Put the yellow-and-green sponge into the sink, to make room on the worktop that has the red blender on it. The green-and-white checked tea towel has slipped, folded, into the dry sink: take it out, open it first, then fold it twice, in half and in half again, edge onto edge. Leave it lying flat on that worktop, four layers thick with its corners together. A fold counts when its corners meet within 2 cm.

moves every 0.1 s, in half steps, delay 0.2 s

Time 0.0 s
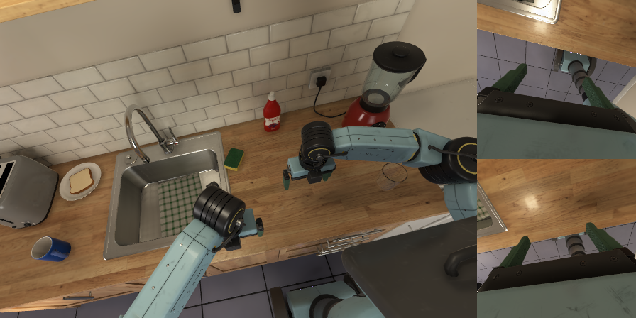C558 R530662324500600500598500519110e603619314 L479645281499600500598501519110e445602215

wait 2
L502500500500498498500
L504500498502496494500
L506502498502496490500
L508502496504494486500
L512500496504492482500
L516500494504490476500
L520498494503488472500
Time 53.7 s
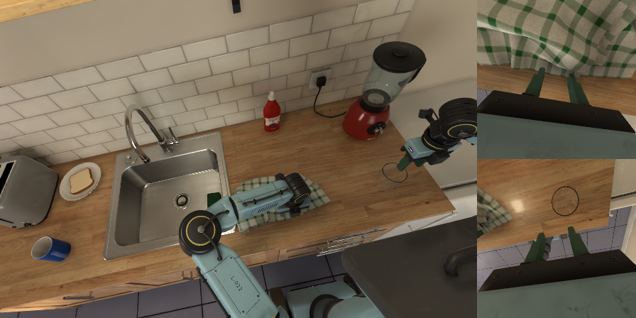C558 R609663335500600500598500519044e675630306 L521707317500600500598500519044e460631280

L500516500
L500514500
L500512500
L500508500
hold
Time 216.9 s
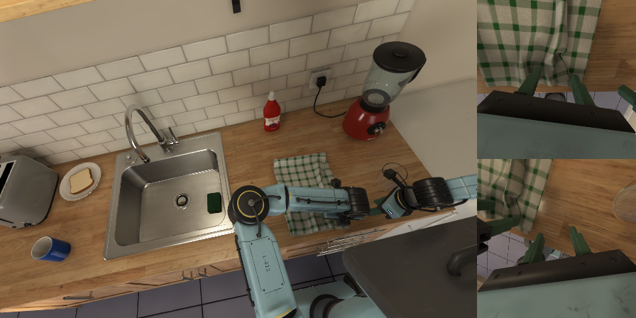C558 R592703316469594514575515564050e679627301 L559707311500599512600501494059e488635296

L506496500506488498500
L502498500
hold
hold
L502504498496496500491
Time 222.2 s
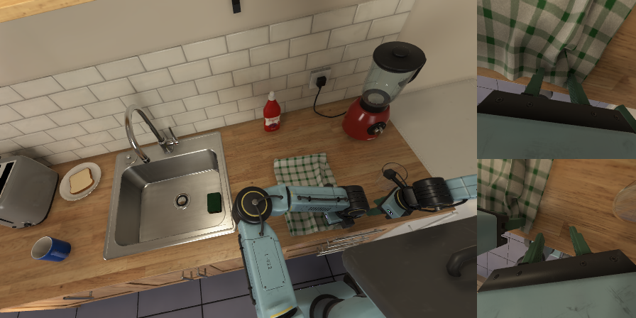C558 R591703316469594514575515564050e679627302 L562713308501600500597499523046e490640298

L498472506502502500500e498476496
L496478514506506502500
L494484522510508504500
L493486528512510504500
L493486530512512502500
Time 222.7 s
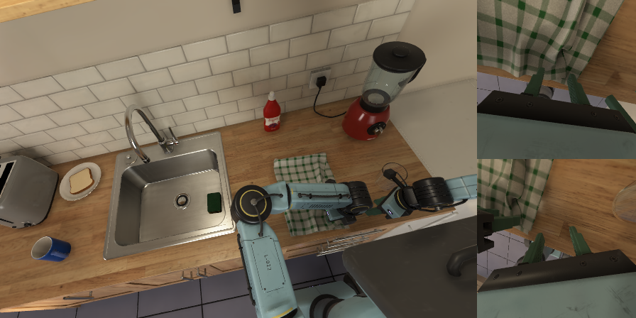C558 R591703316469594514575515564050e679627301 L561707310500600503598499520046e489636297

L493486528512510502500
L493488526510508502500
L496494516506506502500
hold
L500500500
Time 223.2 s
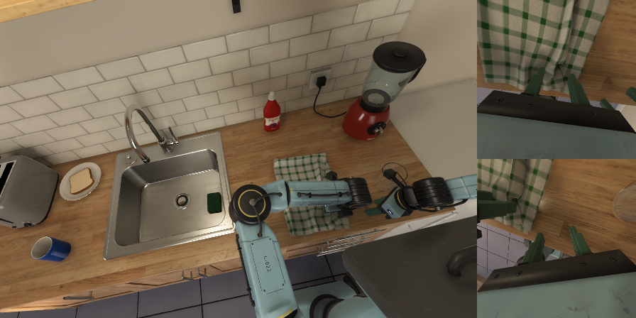C558 R591703316469594514575515564050e679627302 L559703318499599514599500511046e489632296

hold
L500500498500498500504
L502506492498494498500
L506512484494492496500
L508518478492488496500
L510518476490484494500
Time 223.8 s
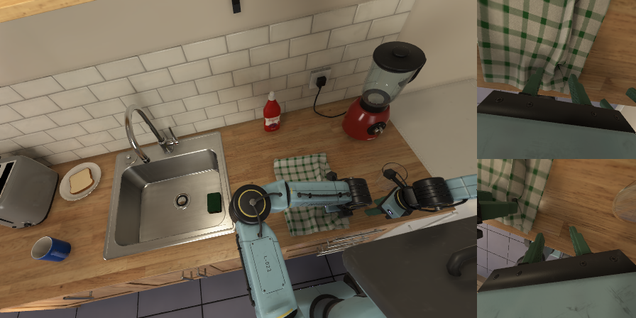C558 R591703316469594514575515564050e679627302 L560704317499599513599499513050e489633296

L511520474490484494500
L509518474490484494500
L508516480492486494500
L506512486494490496500
L504512492496494498500
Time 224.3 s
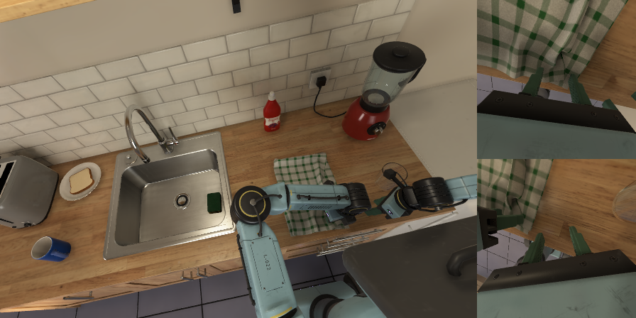C558 R591703316469594514575515564050e679627302 L562709311502600505597496526050e489637297

L502514494
L500516498
L500514500
L500508500
hold
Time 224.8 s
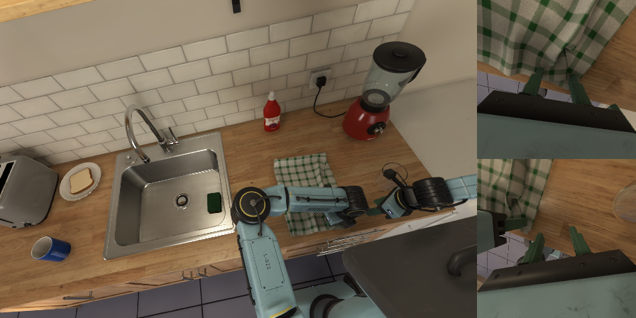C558 R591703316469594514575515564050e679627302 L563713309504600501595495531050e489640298

L500504500
hold
L500504500500500500490
L496504498500500500490
L492504496500500498490
L488504496
L490504496500500500497
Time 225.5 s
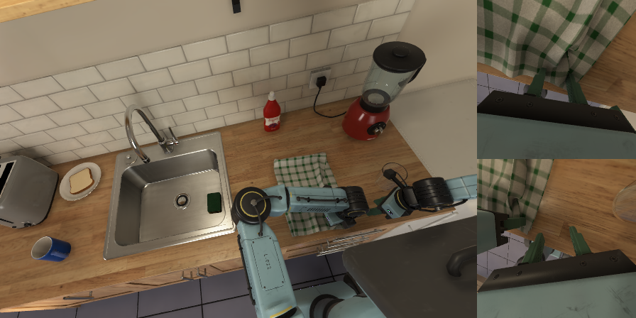C558 R591703316469594514575515564050e679627302 L563713309504600502595496531040e489640298

L494506498500500500490
L496504500500500500503
L498504500e502498500
Le502496500
hold
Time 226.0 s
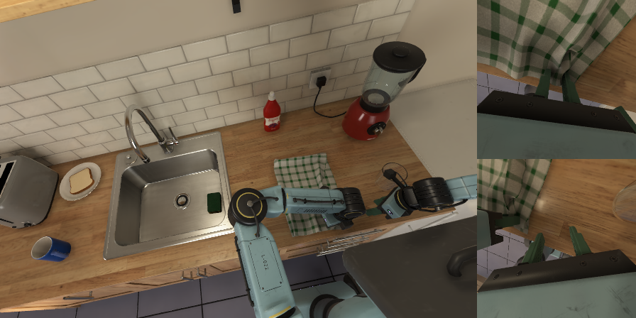C558 R591703316469594514575515564050e679627302 L561713308504600502595495531022e487640297

hold
hold
hold
hold
L502506500500500500511
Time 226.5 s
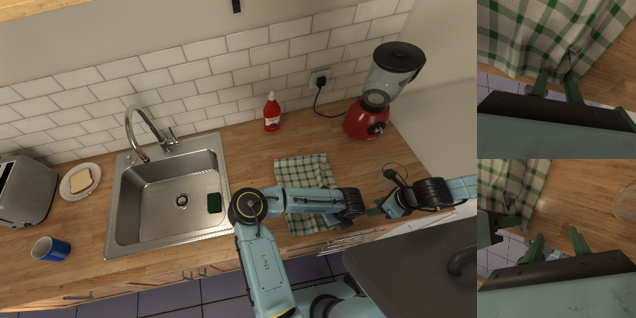C558 R591703316469594514575515564050e679627302 L561713308504600502595495531032e487640297

L504506502
L504506502
L506506502
hold
hold
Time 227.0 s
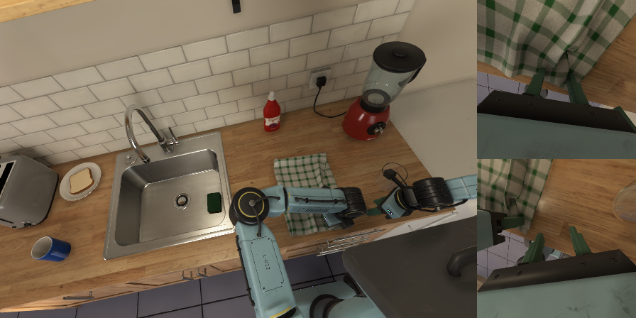C558 R591703316469594514575515564050e679627302 L561713308504600502595496531043e488640297

hold
L502504500502500494500
L502502500502500488500
L500502500504500486500
L500502498504502488500
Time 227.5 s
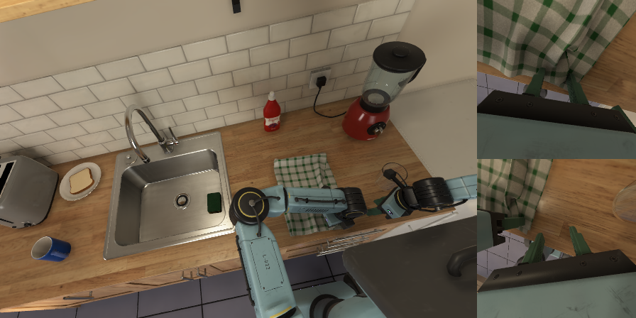C558 R591703316469594514575515564050e679627302 L562713308505600502595495531043e488640297

hold
L502504500500500496500
hold
hold
L496504498500500498490
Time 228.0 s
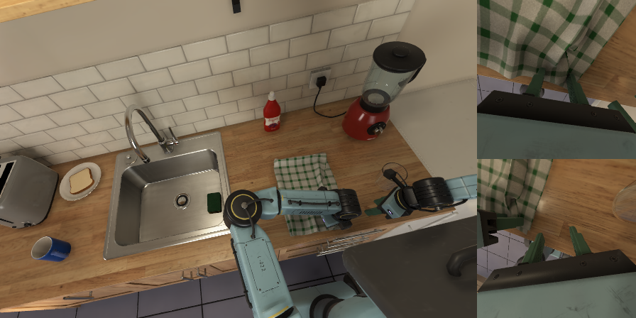C558 R591703316469594514575516564050e679627302 L562712308512599504594487531043e483641296

L492502496500500498490
L488500496500500498490
L490496496500500500490
L494498498
L498498500500500500497
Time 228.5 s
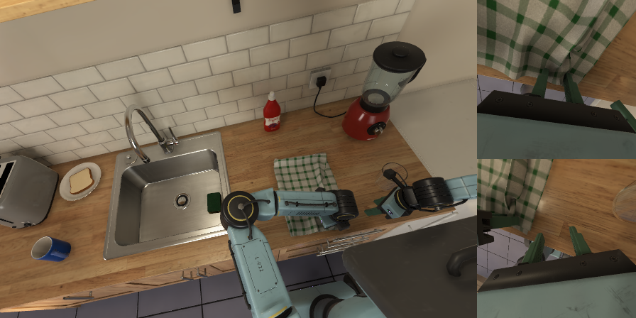C558 R591703316469594514575515564050e679627302 L560712308513599504594487531031e481641295

hold
L500500500
L500500500500500500490
L498498500500500500490
L494496498500500500495
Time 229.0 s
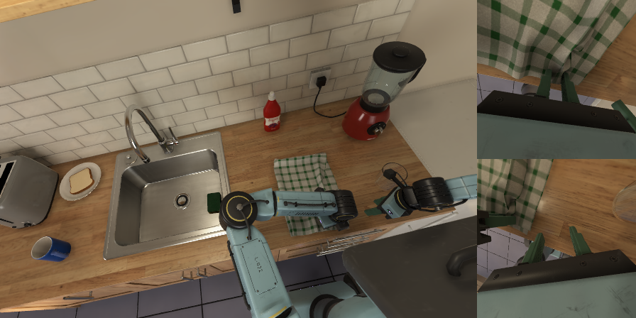C558 R591703316469594514575515564050e679627302 L559712307512599504594487531014e481640295

L494496498500500500495
L496496498
hold
L500498500
L500498500
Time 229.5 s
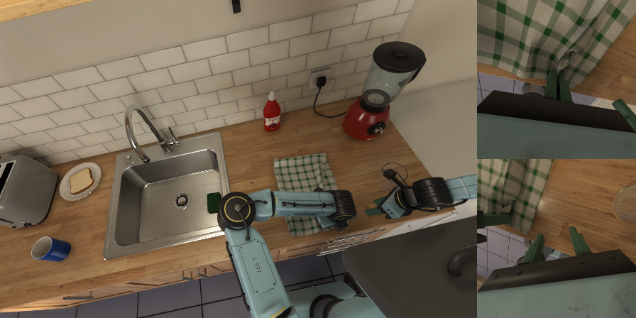C558 R591703316469594514575515564050e679627302 L558711307512599504594487531003e480640294

hold
hold
hold
L498486500
L496472500
L496466500
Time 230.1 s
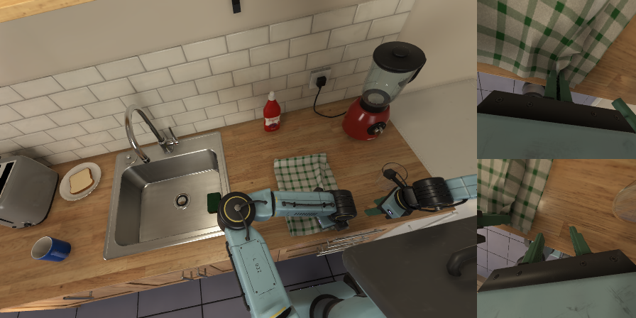C558 R591703316469594514575515564050e679627302 L558710307512599504594487531003e479640294

L496468500
L498480498
hold
L500500500
hold
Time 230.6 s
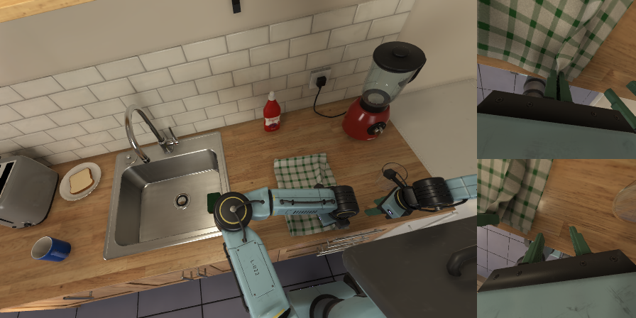C558 R591703316469594514575515564050e679627302 L557703307513599505594487531003e478636293

hold
R494500498502506498500 L494496502500502498500
R488500496504512496500 L488492504502502496500
R480500494506518496500 L482488506504502496500
R476502492508524494500 L478486508504504496500e474490485
R474502491508526492500 L476484510502504494500e468490481
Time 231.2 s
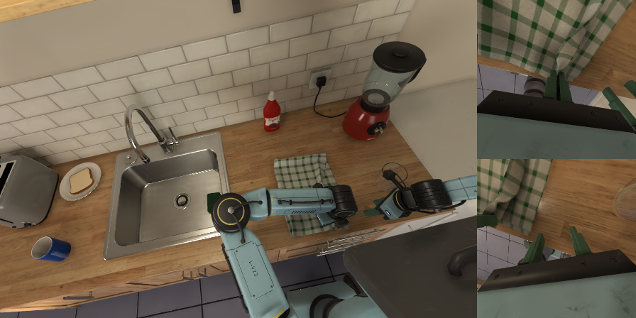C558 R590703315471594516578513561050e676626303 L556702307514599505594485530003e476636292

R472500491508526492500 L472484513502504494500
R470502493508528494500 L470482513504506494500
R472504491508528494500 L470482513506506494500
R472506491506528496500 L468482513506506494500
R472506491504528498500e428492519 L468484513504506492500
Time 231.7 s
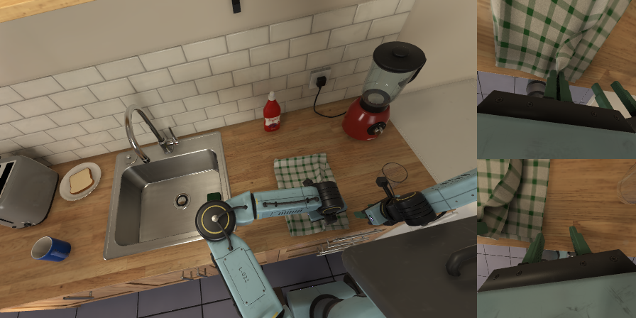C558 R583703313483594529591504541050e659622312 L549698310519598508595480525003e467634287

R470506491504528500500e432494517 L468486513504506492500
R470508491504528502500e436502515 L468486515504506494500
R470510491504528504500e436506511 L468488515504506494500
R470510489504528504500 L468490515504504492500
R468510489504528502500 L468490515504504492500
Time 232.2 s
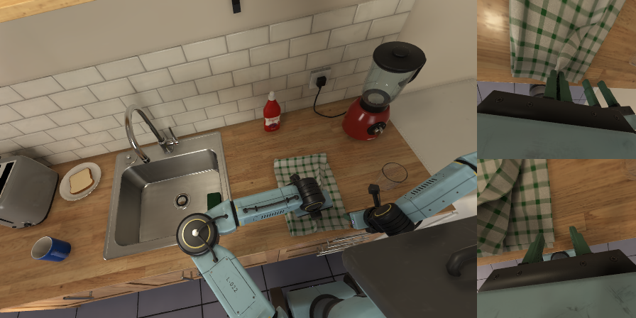C558 R576705311493593536598500518050e640620318 L541694313525596511594473520003e457635280

R468510489504528502500 L468490515506506494500
R468510491504528502500 L472492513504506494500
R472510491504526502500 L476494510504504494500
R476508492502522502500 L480496510504504496500
R482506492502516502500 L484496508502502496500
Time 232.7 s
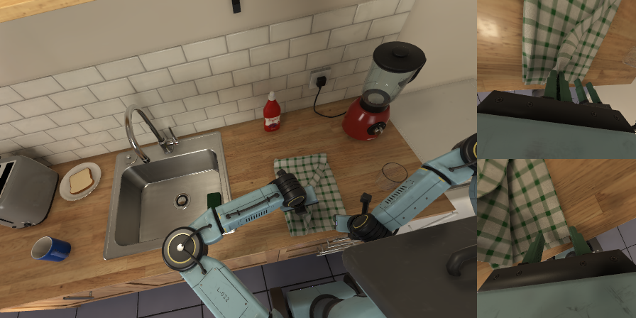C558 R567708308503591541599502489050e622623319 L532691318533594514593466513003e450638272

R492504496502510502500
hold
L500500500
hold
hold
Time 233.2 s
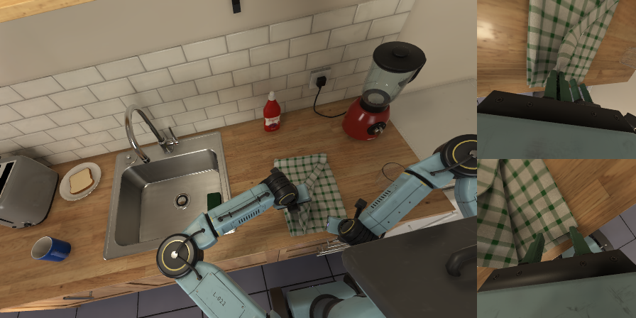C558 R563709306507591542597504475050e615625319 L528690319536592515592463511003e447639270

hold
R500500500
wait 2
R500508500
R500518502
R500520502
R500518500
R500516500
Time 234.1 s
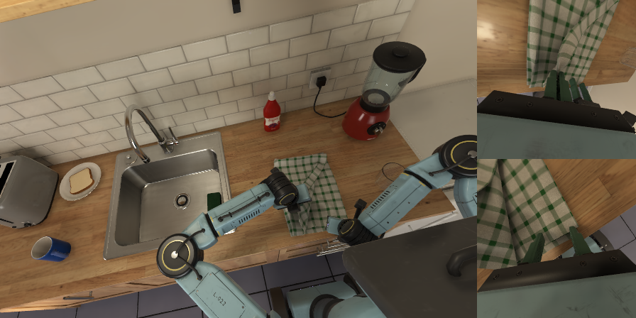C558 R563711307507591542597504476050e615626319 L528690319536592515592463511003e447639270

R498516500
R500512500498500500497
R500512500498500500508
hold
hold
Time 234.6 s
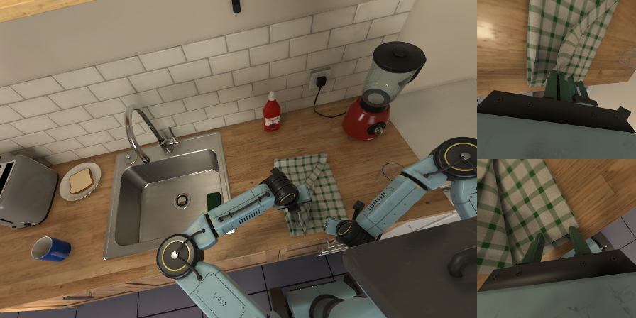C558 R563714307508590542597503475050e614628320 L529690319535592515592463511003e447639270

hold
hold
R496512500498500502514
R494512502
R496512500
R496512502
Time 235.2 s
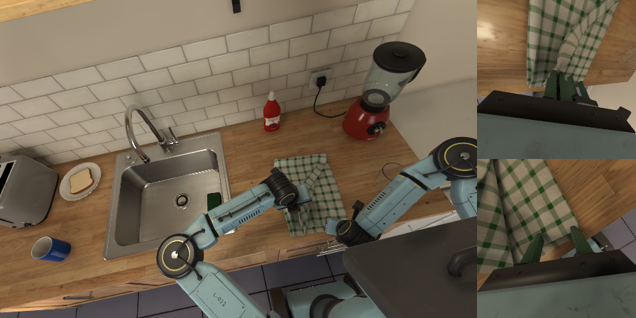C558 R562714307508590542597503475060e613628320 L528690319536592515592463511003e447639270

R494512502
R492512502
hold
hold
hold
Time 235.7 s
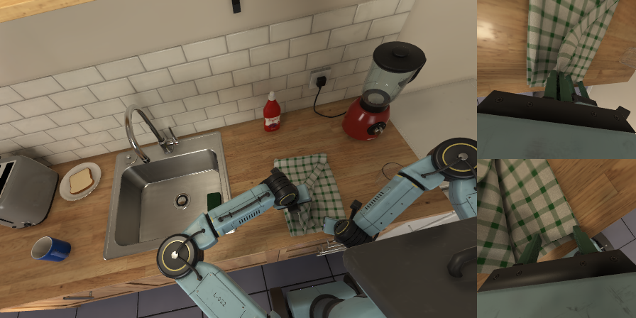C558 R561714307509590542597502475062e612628320 L529690319535592515592463511003e447639270

hold
R496512502500498504513
R492512502
R492512502
R496514502
hold
R494512502498500504497
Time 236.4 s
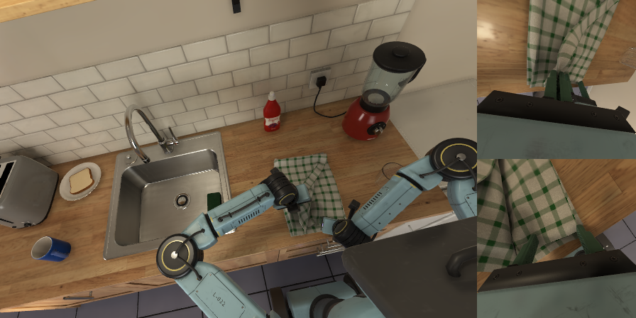C558 R560714307508590542597502476075e611629319 L528690319536592515592463511003e447639270

R494512502498500504509
hold
hold
hold
hold
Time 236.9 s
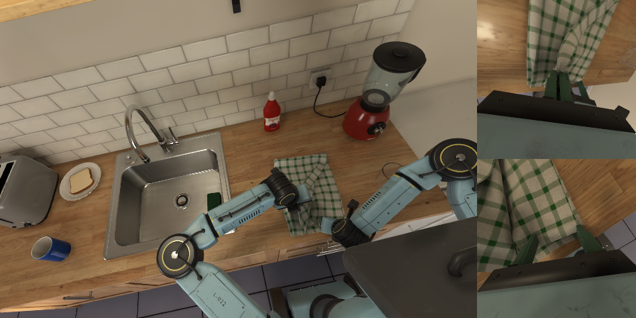C558 R560714307508591542597502476075e611629319 L528690319535592515592463511003e447639270

hold
R500504500
R500494500
R500486502
R500480502
R504484502500496500500
R508492502500490500500
R516496504500484500500
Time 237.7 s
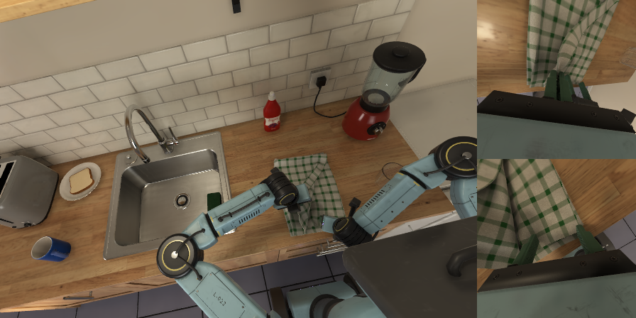C558 R560711308507591541597503476074e613627319 L528690319536592515592463511003e447639270

R522496508498480498500
R524494510498476498500
R526494509498474498500
R528496507498474498500
R526496507498474498500
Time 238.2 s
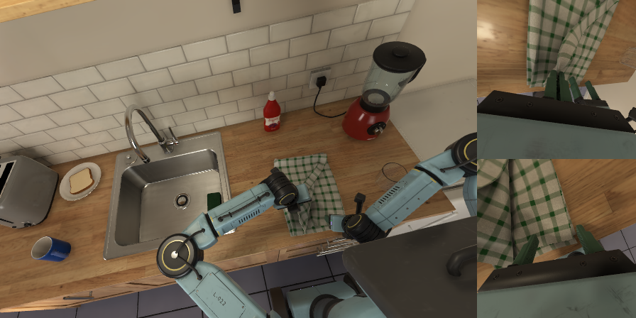C558 R564709309501591541600502492074e621625320 L528690319536592515592463511003e447639270

R526494507498474498500
R526496507498476498500e548486493
R526496507498476498500
R526496507498476498500
R522496508498480498500
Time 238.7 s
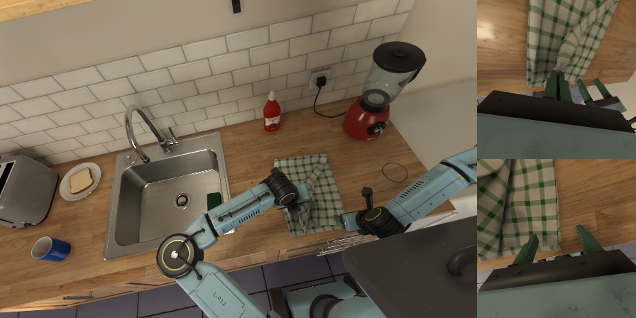C558 R572708311492592538598501518074e635622319 L528690319536592515592463511003e447639270

R516498506498484498500
R508498502500490498500
hold
hold
hold
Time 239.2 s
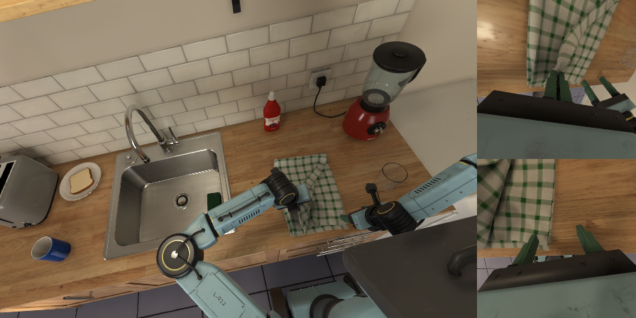C558 R576707313488593535594500533074e645621317 L528690319536592515592463511003e447639270

R500502500498494498473
R498502498496488496500
R498502498496482494500
R496502496494478494500
R496502496494476492500
R498504496494474492500
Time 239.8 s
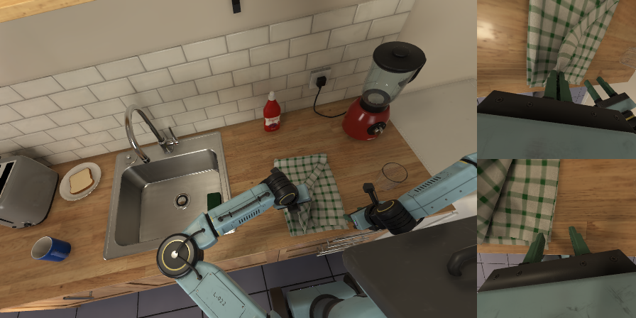C558 R576707312487594532591498541047e645620317 L528690319536592515592463511003e447639270

R496504496494474492500
R498502496494476492500
R496502496494476494500
R496504498494474494500
R498504496494474492500
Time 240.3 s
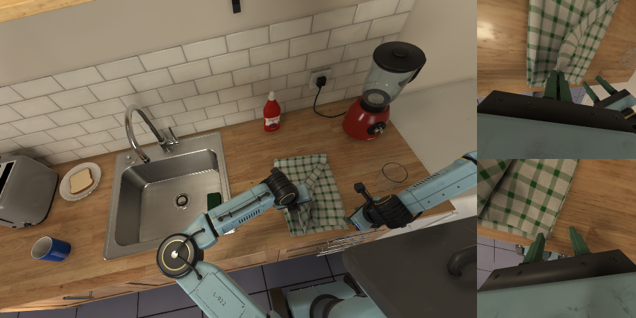C558 R575708311487596524580495559047e645620316 L528690319535592515592463511003e447639270

R498502496494476492500
R498502496494476492500e492494498
R498502496494474492500
R498502496494474492500
R496502496494476492500
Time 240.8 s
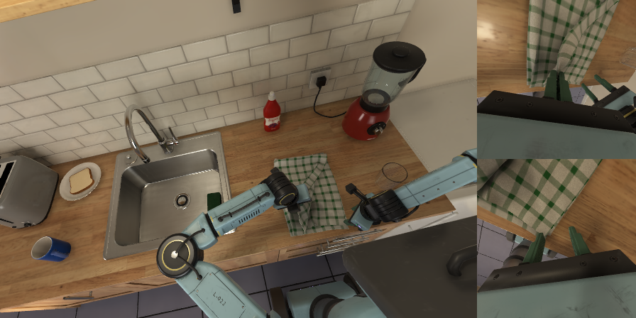C558 R574709310489598515562495578047e645619316 L528690319536592515592463511003e447639270

R498504498494476492500
R498504498494476492500
R498502496494476494500
R498502496494474494500
R498502496494474492500
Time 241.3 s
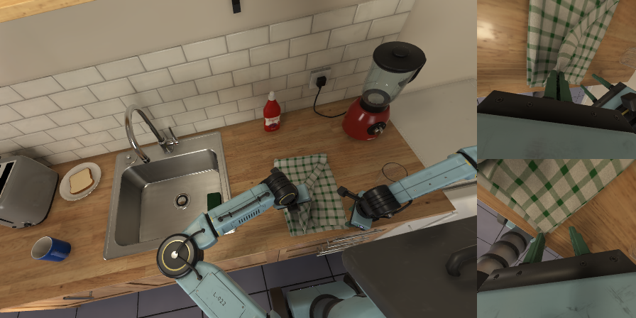C558 R574710309494600507541496591047e643620317 L528690319536592515592463511003e447639270

R498502496494476492500
R500502498496480494500
R500502498498484496500
R500500498498492498500e492496500
hold
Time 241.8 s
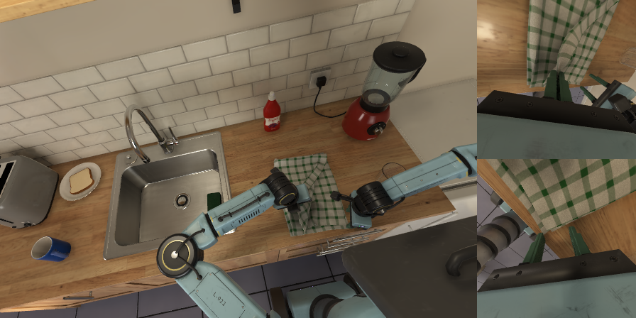C558 R573710308499600501519500598047e640622318 L528690319536592515592463511003e447639270

hold
R500502500
hold
hold
R498510500
R498520500
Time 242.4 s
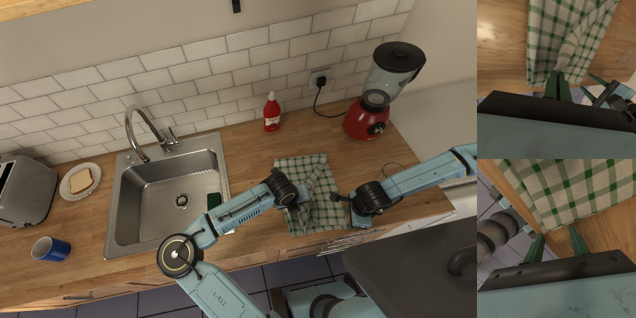C558 R573710308500600500516500599047e639621318 L528690319536592515592463511003e447639270

R498520500
R498516502
R500514502
R500514500
hold
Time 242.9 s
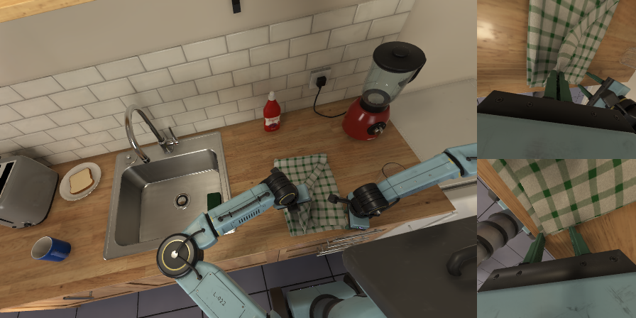C558 R573714308500600500516500599047e638624319 L528690319536592515592463511003e447639270

R502510500
hold
hold
R500510496498500498492
R500510494
